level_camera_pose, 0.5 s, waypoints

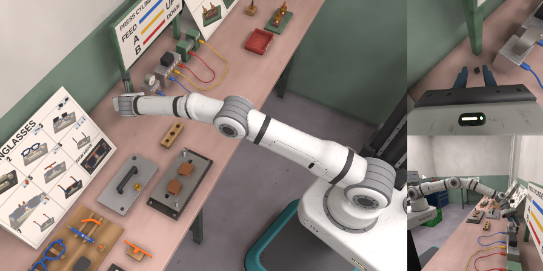R -285 1114 903, -20 71 68, 96 1 28, 34. Base. Camera 1177, 0 83 55, 100 0 0
R429778476480571568596501528034 B500500500

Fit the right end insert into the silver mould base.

R429785479477571566595500533034
